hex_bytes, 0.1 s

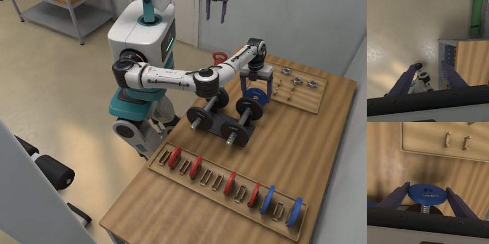R 320 907 923, 18 98 -11, 84 -21 -50, 103. L 167 830 1474, 0 100 0, 91 0 -41, 75. Base. Camera 988, -1 76 65, 100 1 0

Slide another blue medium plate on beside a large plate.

7EC7FA7F680080080046A8008008008008008006AD800800800
